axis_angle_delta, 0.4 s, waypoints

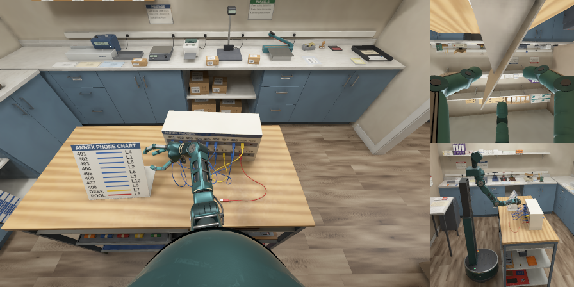R 556 293 193, -14 96 -23, -87 -1 49, 70, tips 0 -43 153, 37 22 153, -37 22 153. Base. Head 0 50. Camera 107 -1 828, 64 0 -77, 0 -100 0

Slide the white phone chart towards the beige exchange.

position: -0.8 4.8 -1.1; rotation: -0.64 0.37 -0.68 0.1; gripper: 4.3; thumb: 0.0 0.9 0.0; index: -0.8 -0.5 0.0; middle: 0.9 -0.5 0.0
base: 0.0 0.0 0.0
